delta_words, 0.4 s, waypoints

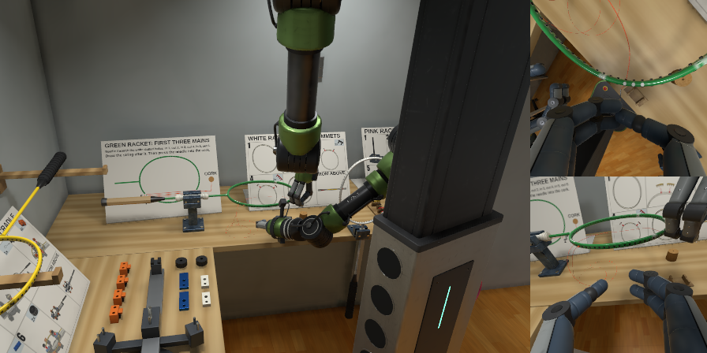R 41 678 1123, -22 39 89, 97 5 22, 29, tips 0 -24 145, 12 22 146, -12 22 146. L 137 664 1215, -17 97 -19, 61 25 75, 0, tips 0 5 129, 12 -5 130, -12 -4 130. Base. Camera 1561, 1 42 91, 100 -3 0

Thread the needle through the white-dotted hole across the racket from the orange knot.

R right 0t500500500i500500500m500500500 L near 1 tipaway 0t500498499i500501499m500502499 B500500500
